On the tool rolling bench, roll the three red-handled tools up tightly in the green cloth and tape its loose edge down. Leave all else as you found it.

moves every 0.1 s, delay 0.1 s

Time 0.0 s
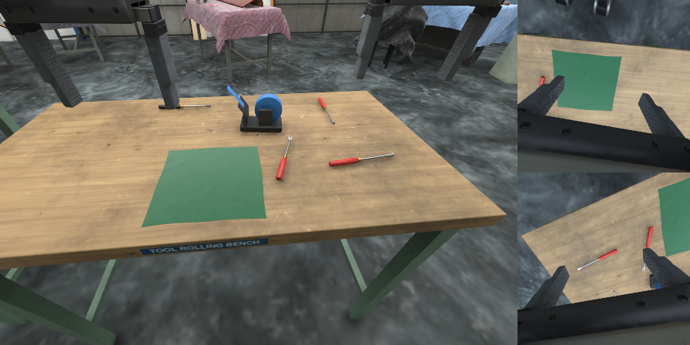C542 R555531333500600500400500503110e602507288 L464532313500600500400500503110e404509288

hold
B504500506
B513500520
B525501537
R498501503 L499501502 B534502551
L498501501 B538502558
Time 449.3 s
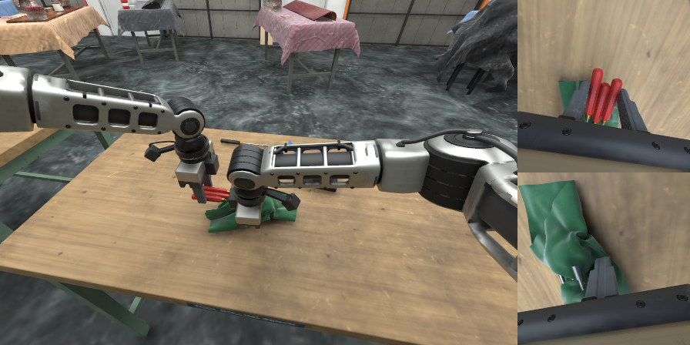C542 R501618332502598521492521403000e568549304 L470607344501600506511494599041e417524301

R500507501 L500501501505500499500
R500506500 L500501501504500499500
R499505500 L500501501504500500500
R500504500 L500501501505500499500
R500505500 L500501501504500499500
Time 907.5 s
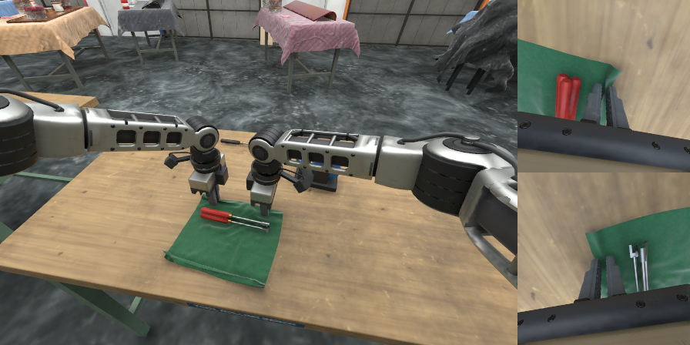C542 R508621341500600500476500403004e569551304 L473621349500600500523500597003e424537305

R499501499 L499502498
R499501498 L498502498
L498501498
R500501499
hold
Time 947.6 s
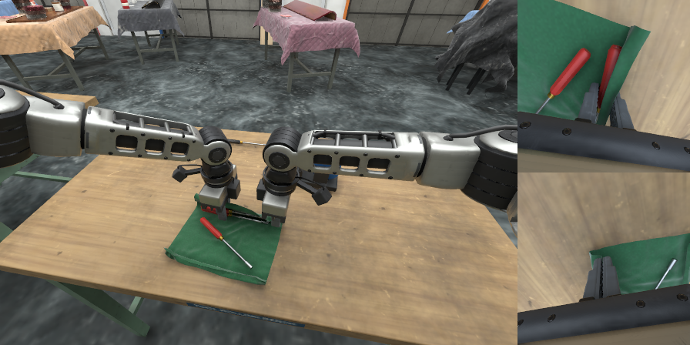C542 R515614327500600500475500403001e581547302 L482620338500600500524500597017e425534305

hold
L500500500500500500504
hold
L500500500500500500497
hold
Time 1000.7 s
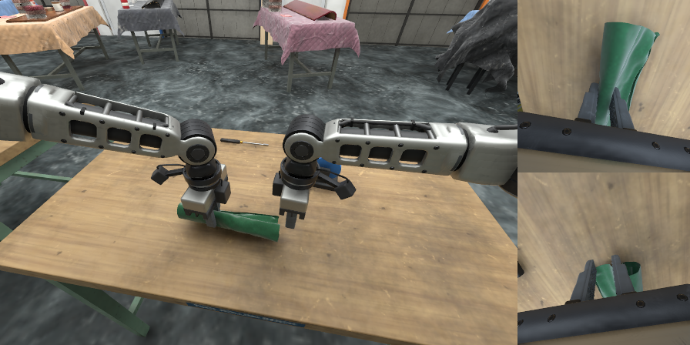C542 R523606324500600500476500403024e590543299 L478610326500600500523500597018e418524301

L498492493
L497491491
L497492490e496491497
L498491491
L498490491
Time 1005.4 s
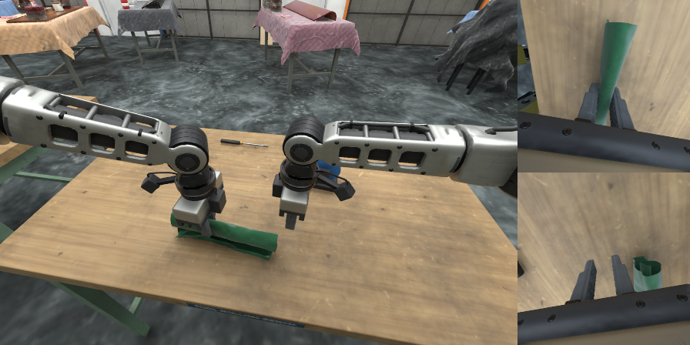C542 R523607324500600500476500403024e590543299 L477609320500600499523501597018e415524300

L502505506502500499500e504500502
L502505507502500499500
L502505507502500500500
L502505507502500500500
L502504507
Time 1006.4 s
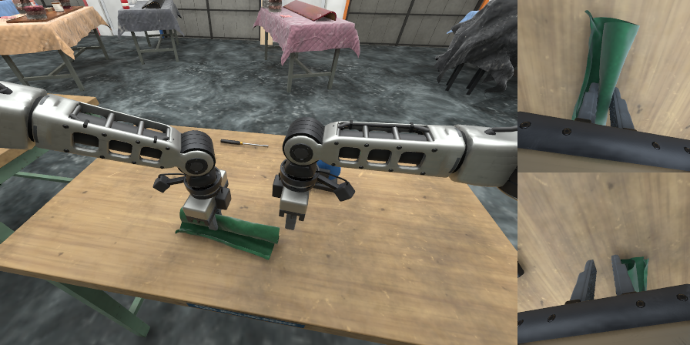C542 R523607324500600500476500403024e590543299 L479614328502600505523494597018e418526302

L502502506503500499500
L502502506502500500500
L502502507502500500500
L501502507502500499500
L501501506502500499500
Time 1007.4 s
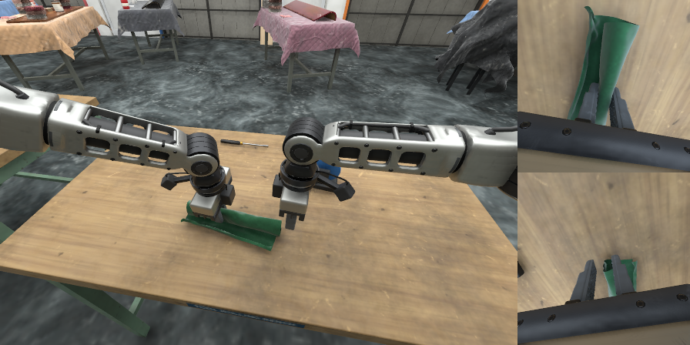C542 R523607324500600500476500403024e590543299 L480616334503599513523486596018e419528302

hold
hold
L500501502497500501500
L500502503494500502500
L501502502493500502500
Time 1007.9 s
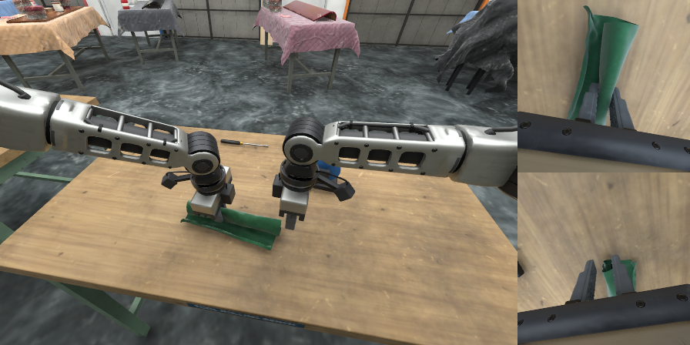C542 R523607324500600500476500403024e590543299 L480617335502600509523491597018e421529303

L501501501493500501500
L500501501493500501500
L500501501493500502500
L500501501493500502500
L501501500493500502500e510500503
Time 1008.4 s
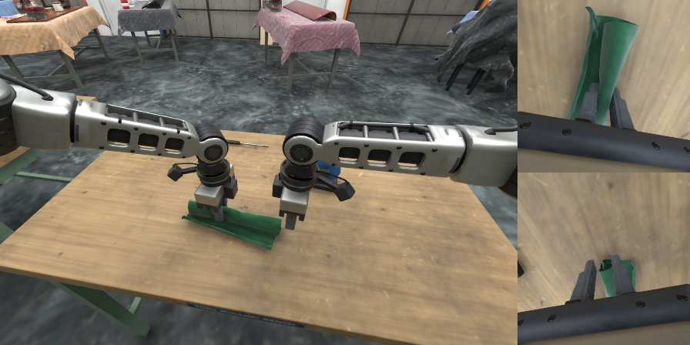C542 R523607324500600500476500403024e590543299 L480617335499600495523505597018e425531305

L500500499493500502500e510500503
L500500499494500502515
L500500499496500501500
L499500499499500500494
L500500500501500500494
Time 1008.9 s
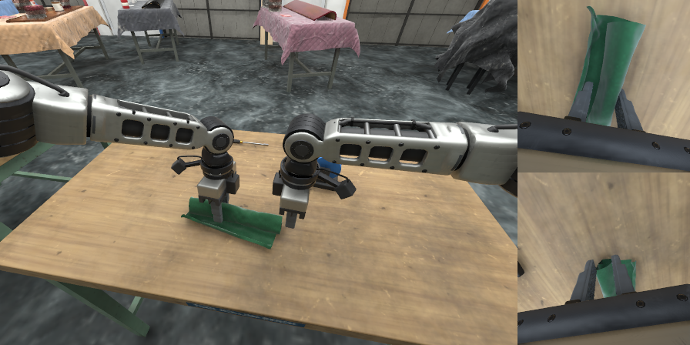C542 R523606324500600500476500403024e590543299 L481616335497599486523514596026e428531306

L500500501502500500500
L500501501504500499497
L500501501506500498500
L500501501509500498500
L501502502511500497506
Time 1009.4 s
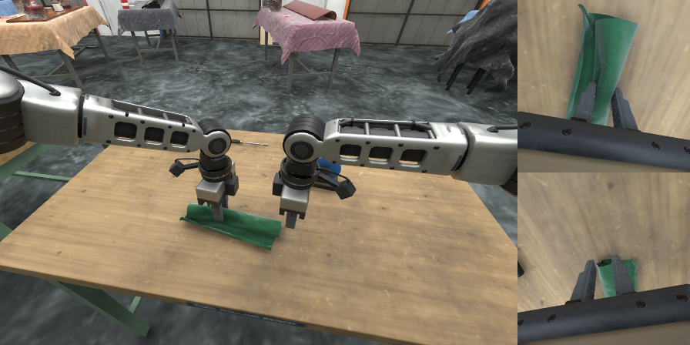C542 R523606324500600500476500403024e590543300 L481616335499600496523504597024e425529305

L500503502512500497500
L500504501512500497503
L499506501514500496500
L499507501514500496500
L499508500508500498500
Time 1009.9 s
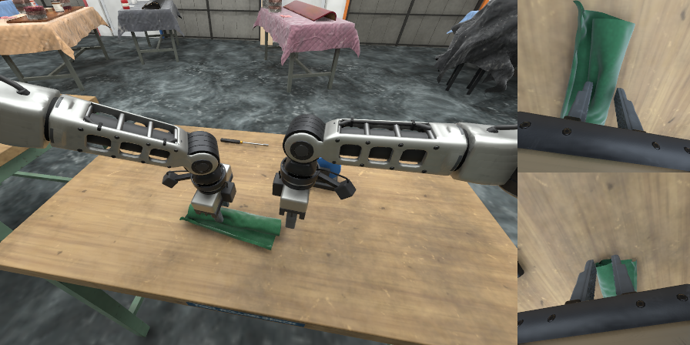C542 R523606325500600500476500403024e590543300 L481615337505598521523478595033e419526303

hold
hold
hold
L499508500
L499507500
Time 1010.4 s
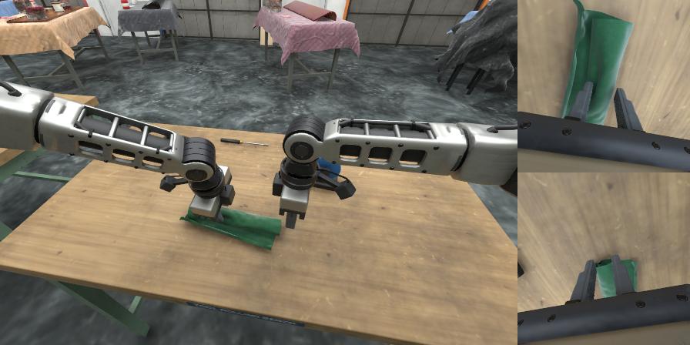C542 R523606325500600500476500403024e590543300 L481615337506597523523476594033e419526302

L499505500
L499504499
L500502500e502498501
L501498500
L500497500
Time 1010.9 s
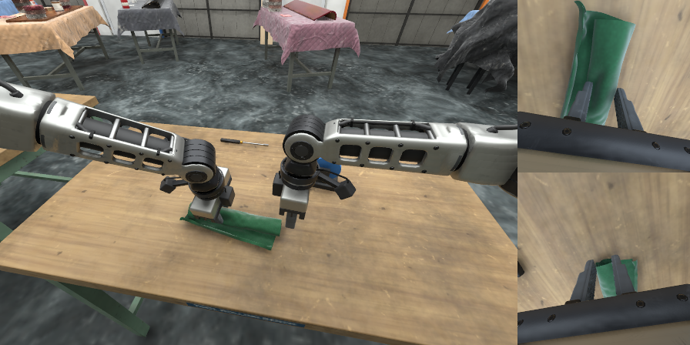C542 R523607324500600500476500403024e590543300 L481616336506597523523476594034e419526302

L499498500
L500497501
L500497500
L500498500496500501500
L500499499492500502500
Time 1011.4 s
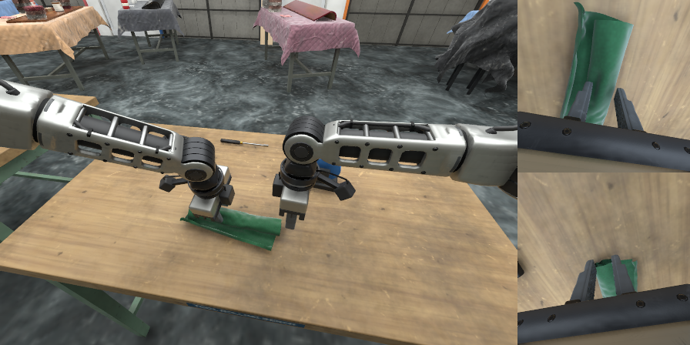C542 R523607324500600500476500403024e590543300 L481615336505598521523479595034e419525302

L500499499490500502500
L500499500490500502500
L500499500490500503500
L500499500491500503500
L500499501491500503500
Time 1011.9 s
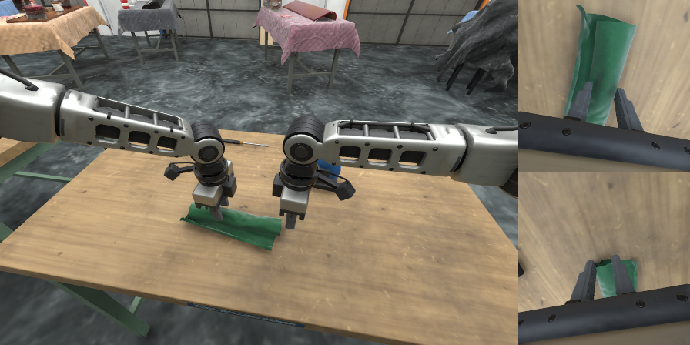C542 R523607324500600500476500403024e590543299 L481614336501600502524498597034e424527304

L500498501491500502500
L501499500494500501500
hold
L500500500
hold
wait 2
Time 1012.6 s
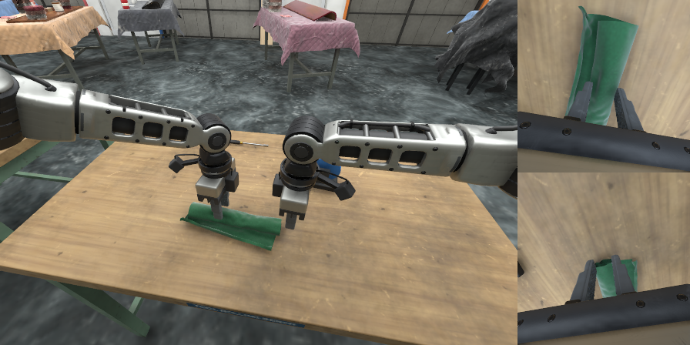C542 R523607324500600500476500403024e590543299 L481614336499600493523507597034e426528305

L499500501
L499501501
hold
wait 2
L500500499501500500510
L500501499503500499519
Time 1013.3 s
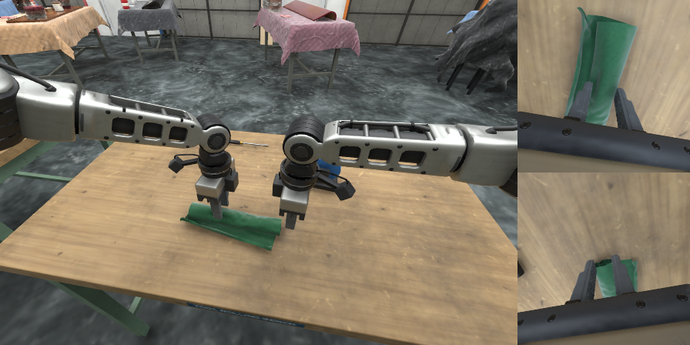C542 R523607324500600500476500403024e590543299 L481614336499600493523507597034e426529305

L499501499504500499500
L499501499503500499500
L500502500
L500503500
L500504500
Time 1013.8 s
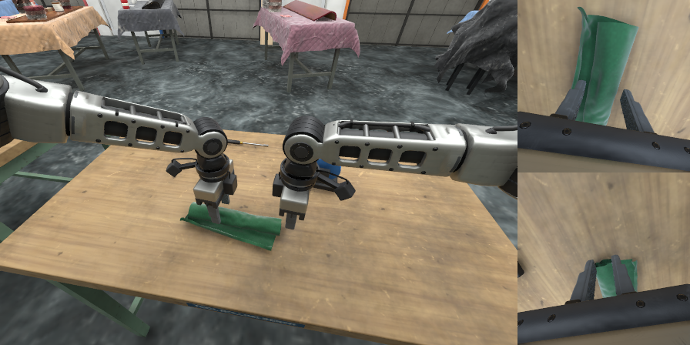C542 R523607324500600500476500403024e590543299 L481615336500600498524502597053e424528304

L500504499501500500500e503498501
L500504499
L501504500
L500506501
L499506501501500500500
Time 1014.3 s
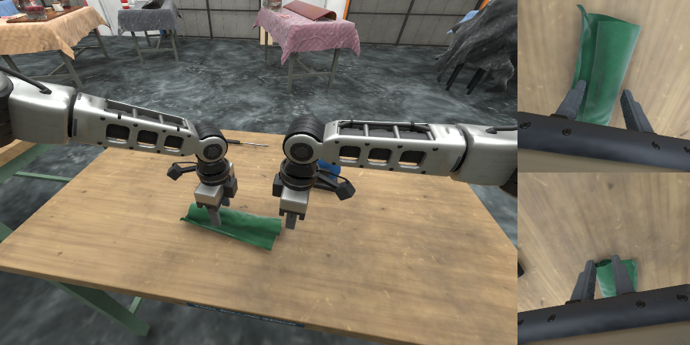C542 R523607324500600500476500403024e590543300 L481617336500600499523501597053e425529305

L500507500
L500507499
L500504500
hold
hold
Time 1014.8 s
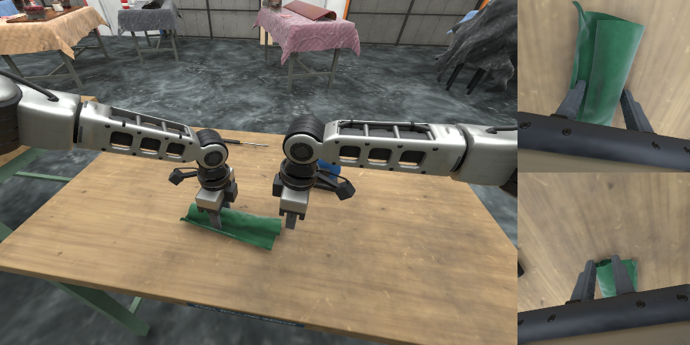C542 R523607324500600500476500403024e590543299 L480620336500600500523500597053e425530305

hold
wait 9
L500500500500500500497
L500500500500500500509
L500500500500500500497
hold
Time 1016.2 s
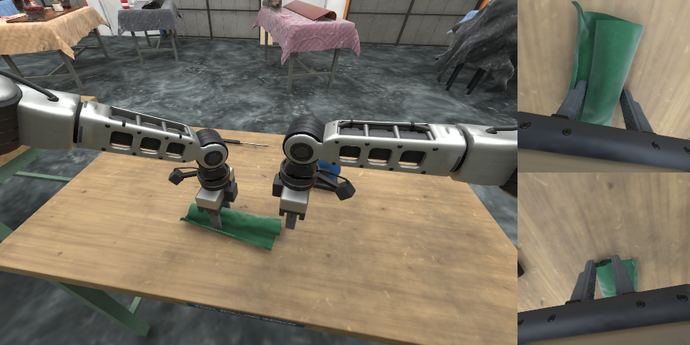C542 R523607324500600500476500403024e590543299 L480620336500600500523500597046e425530305

L500500500500500500497
hold
L500500500500500500497
hold
hold
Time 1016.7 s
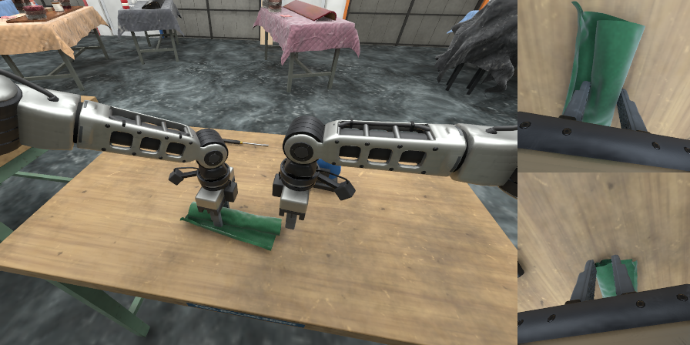C542 R523607324500600500476500403024e590543299 L480620336500600500523500597040e425530305

hold
hold
hold
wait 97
L500499500507500498500
L500497501513500497503
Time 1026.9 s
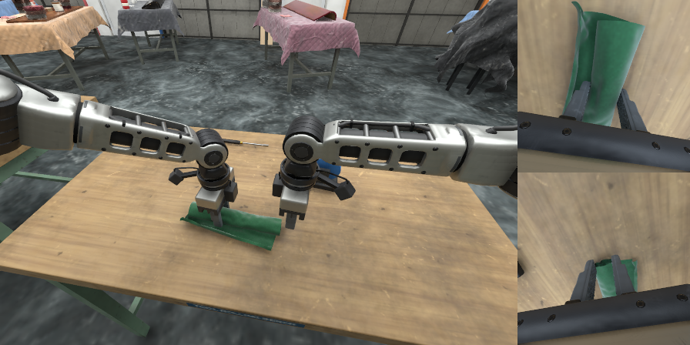C542 R523607324500600500476500403024e590543299 L480620336501600504523496597040e424529304

L500496500512500497500
L500497500510500497500
L500497500509500498500
L499498499508500498500
L500498499508500498500e490505496
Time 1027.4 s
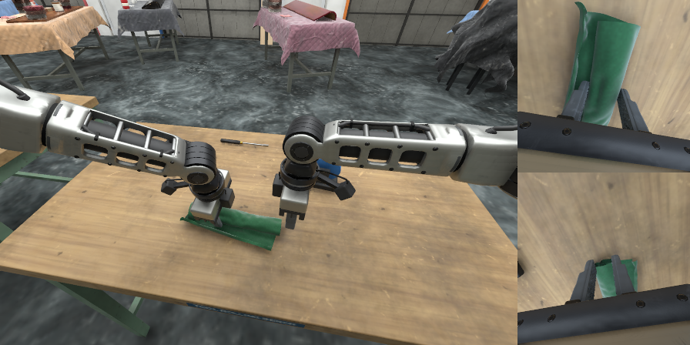C542 R523607324500600500476500403024e590543299 L480618336506597524523476594043e419527302

L500498500509500497497e490508496
L500498499510500497496e491506496
L500498498510500497500
L499499497508500498497
L499499498506499499500
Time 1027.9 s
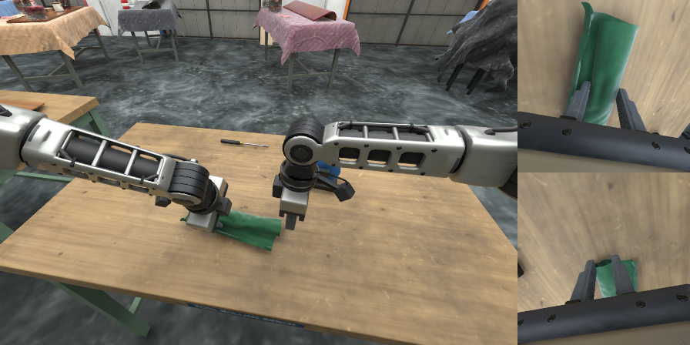C542 R523607324500600500476500403024e590543299 L480617335510591540521458588036e414530300

L500500498503499499497
L500500499502500499500
L499501499501500500497
L499501498
L499501498500501500497
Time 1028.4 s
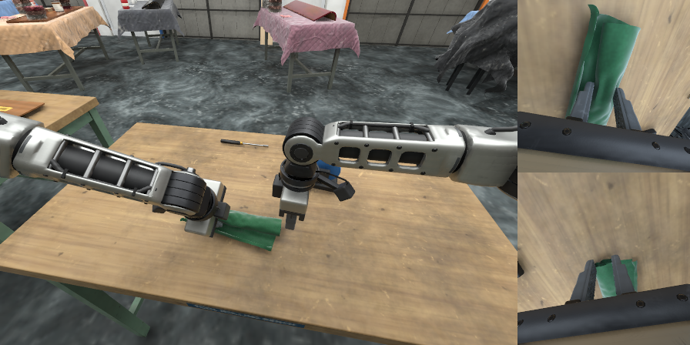C542 R523607324500600500476500403024e590543299 L480618334511589544520455587030e413532299

hold
L500501500500500500500
L500500500
hold
hold
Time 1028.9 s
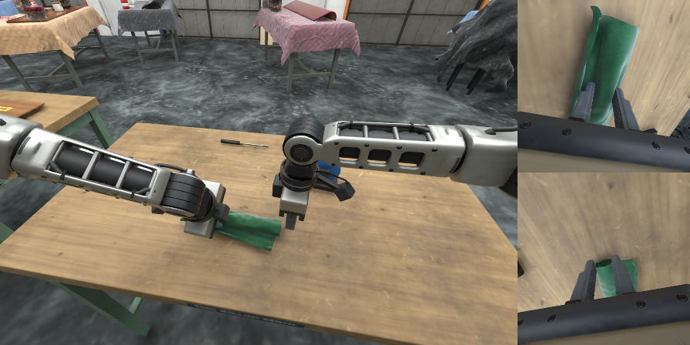C542 R523607324500600500476500403024e590543299 L480618334511589544521455587027e413532299

L500500503498500501513
L501499505496500501517
L501501503492500502500
L501502503489500503504
L501503503488500503500
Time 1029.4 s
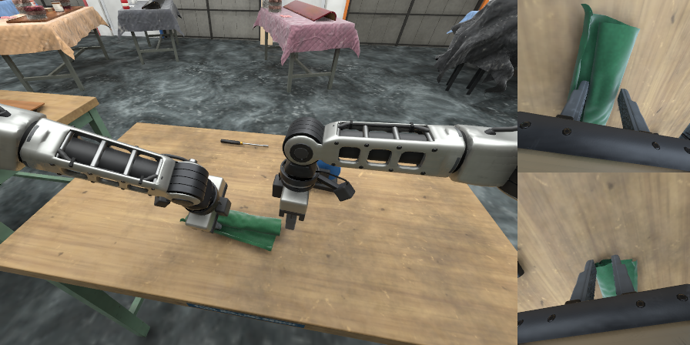C542 R523607324500600500476500403024e590543299 L480618336508594533522466591048e416529301

L501503502488500503500
L501503502489500503500
L501503502490500503500
L500503501490500502500
L500503500490500502500
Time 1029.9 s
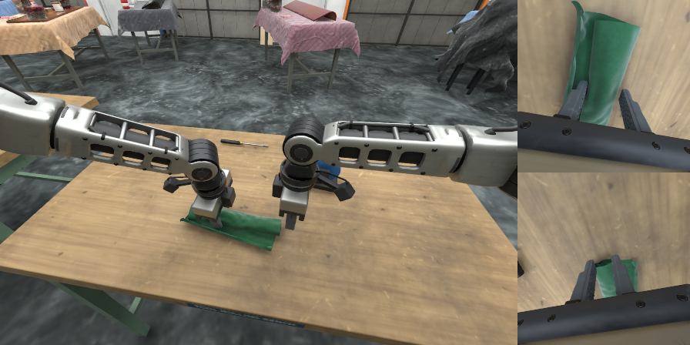C542 R523607324500600500476500403024e590543299 L480620336503599513523487596048e421530303

L501502500490500503500
L501502499491500502500
L500502499494500501500
hold
hold
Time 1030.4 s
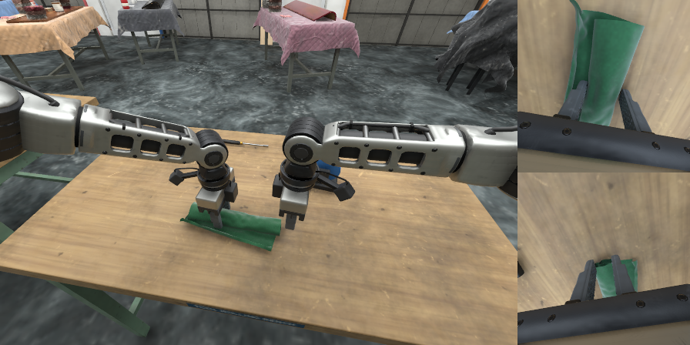C542 R523607324500600500476500403024e590543299 L481621336501600499523501597048e425532305

L500500499500500500493
L499500498
hold
hold
hold
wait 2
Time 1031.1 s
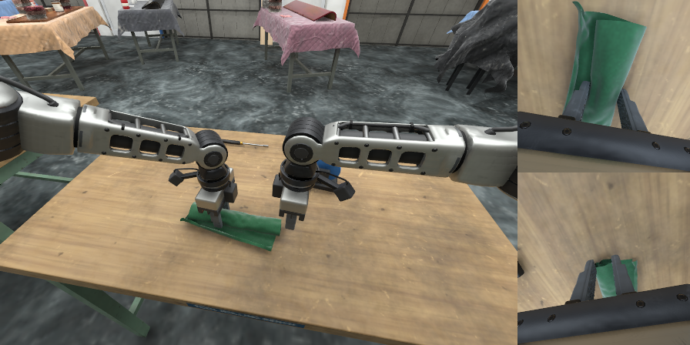C542 R523607324500600500476500403024e590543299 L480621336501600499523501597041e424532305

hold
hold
hold
L501500499
hold
L500500500
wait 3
L500500500500500500497
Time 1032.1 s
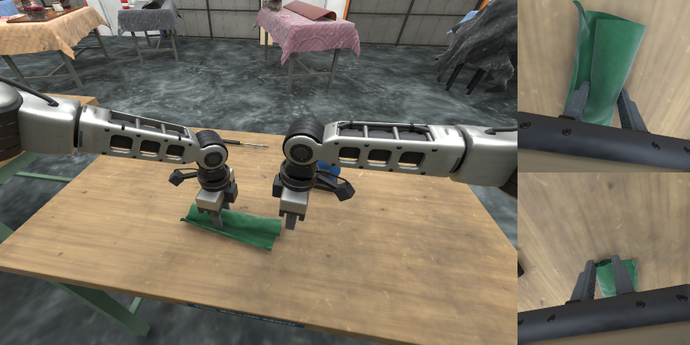C542 R523607324500600500476500403024e590543299 L481621336501600499523501597041e424532305

L500500499501500500496
L500500498
L499500498500500500497e501496500
hold
L500500498500500500497
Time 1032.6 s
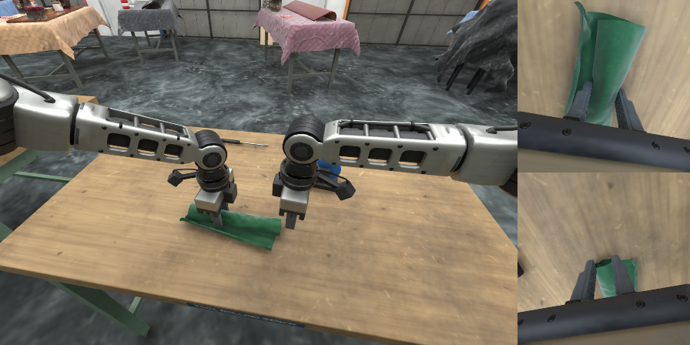C542 R523606324500600500476500403024e590543299 L480619335501600500523500597035e424529305

hold
L499501499500500500497
hold
L500500499
hold
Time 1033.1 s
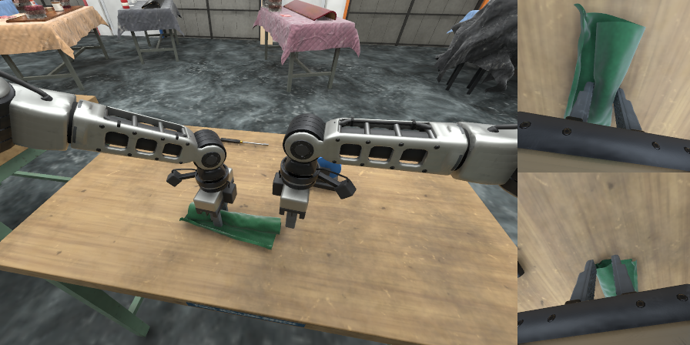C542 R523606324500600500476500403024e590543299 L480619334501600500523500597031e424529304

hold
hold
L500500500500500500503
hold
L500500500500500500497
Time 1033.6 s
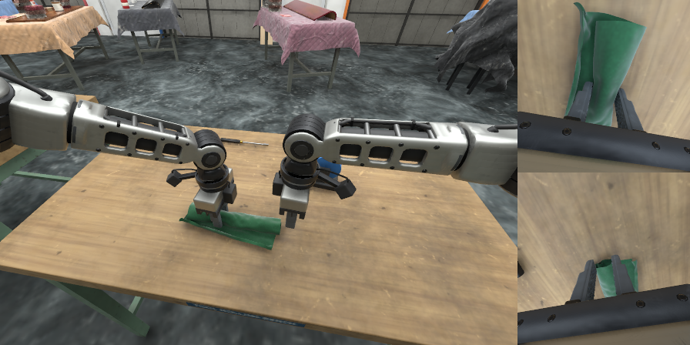C542 R523606324500600500476500403024e590543299 L480619334501600500523500597034e424529304

hold
hold
hold
hold
hold
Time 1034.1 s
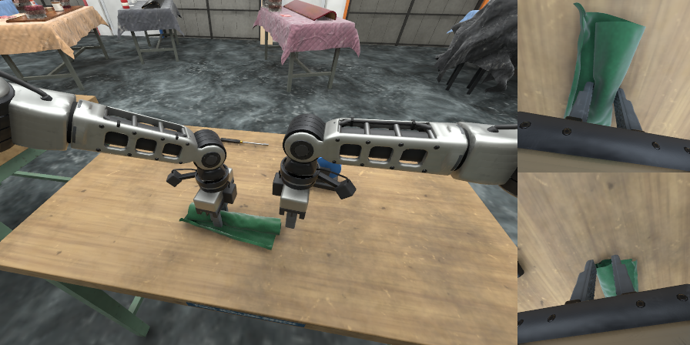C542 R523606324500600500476500403024e590543299 L480619334501600500523500597031e424529304

hold
hold
hold
hold
hold
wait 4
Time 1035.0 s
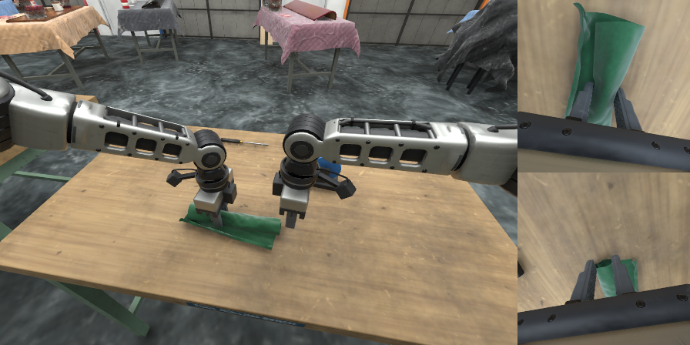C542 R523606324500600500476500403024e590543299 L480619334501600500523500597031e424529304

hold
hold
hold
hold
hold
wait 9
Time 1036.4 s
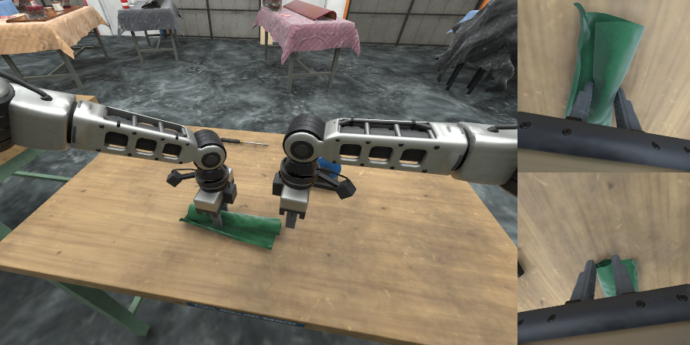C542 R523606324500600500476500403024e590543299 L480619334501600500523500597031e424529304

hold
hold
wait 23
L500500500500500500507
hold
L499498499
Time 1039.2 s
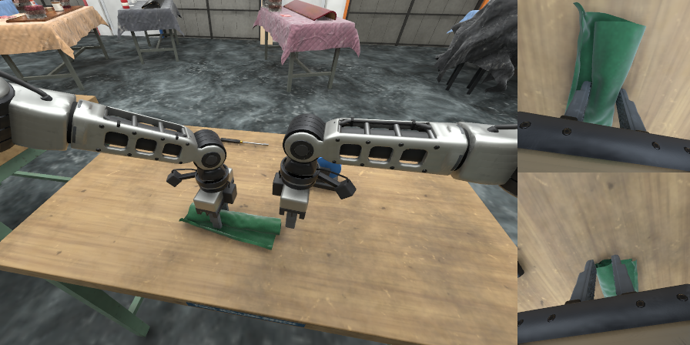C542 R523606324500600500476500403024e590543299 L480619334501600500523500597038e424529304

L499496499
L500494500
L501491500501500500500
L501488500
L500487500501500500500
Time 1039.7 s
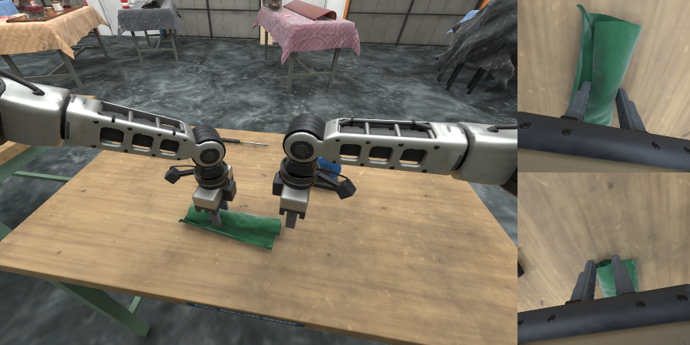C542 R523606324500600500476500403024e590543299 L480615334501600501523499597038e423527304

L499488500501500500500
L500490500501500500500
L500493500502500499492
L500497499503500499500
L500500497505500499492
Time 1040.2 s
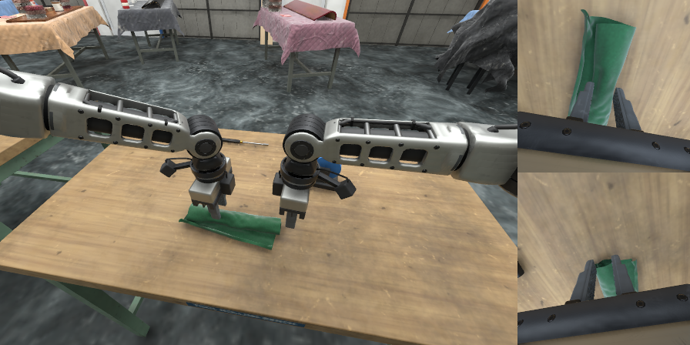C542 R523606324500600500476500403024e590543300 L480611334502600505523495597030e421524303

L501501495506500499500
L501500492506500498492
L500500491506500498500
L501500492506500499494e497494498
L501500493506500499500
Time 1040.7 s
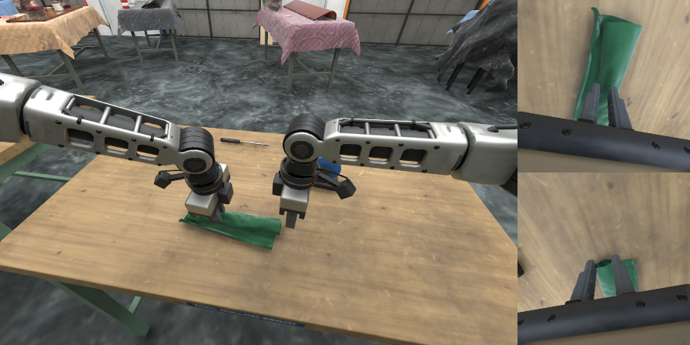C542 R523606324500600500476500403024e590543300 L481611330504599517523483596006e418522301

L501500495505500498500
L500501497504500499500
L500501499503500499500
L500502499502500499500
L499504498502500500494
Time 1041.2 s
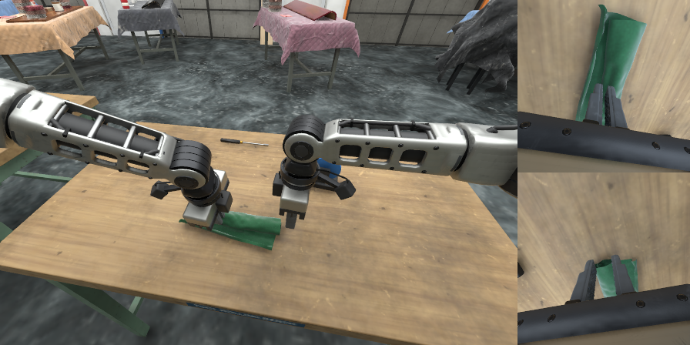C542 R523606324500600500476500403024e590543299 L481612328506597524522475594006e416523300

L499505498502500500500
L500506499502500499500
L500507500502500499500
L499507500502500500500
L500504500
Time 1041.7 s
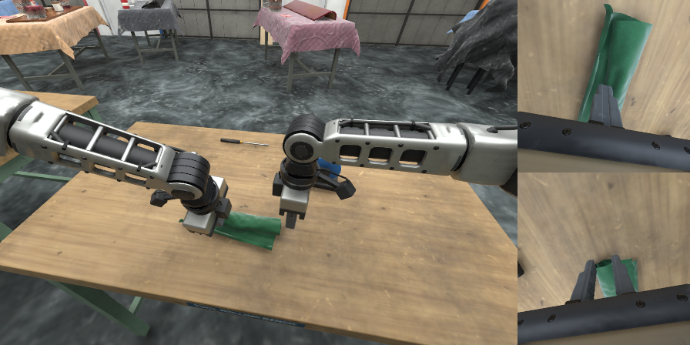C542 R523606324500600500476500403024e590543299 L481615328507596528522472593000e416525300

hold
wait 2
L499501499
L499501498
L500502497
L500503498
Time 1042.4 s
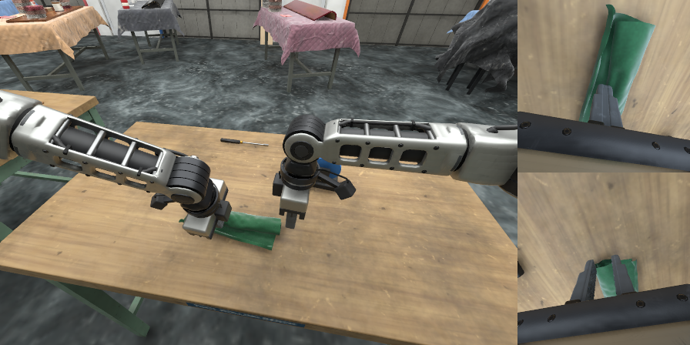C542 R523606324500600500476500403024e590543300 L480616327507596528522471593000e416526301

L500503499
L500503500
L500504500
L500504500
L500504500
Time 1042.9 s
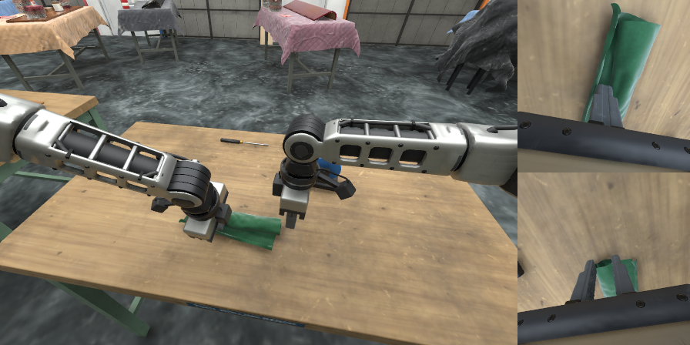C542 R523606324500600500476500403024e590543299 L480618327507596528522471593000e416527301

L500504500
L500504500
L500504500
hold
hold
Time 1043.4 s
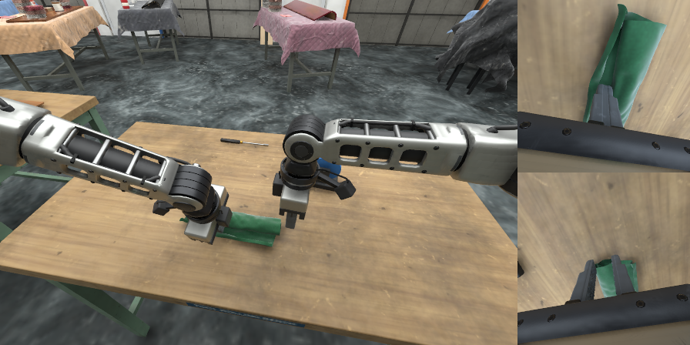C542 R523606324500600500476500403024e590543300 L481619327507596528522471593000e417528301

hold
hold
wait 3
L500502501499500500514
L500502502497500500509
L500502502496500501500
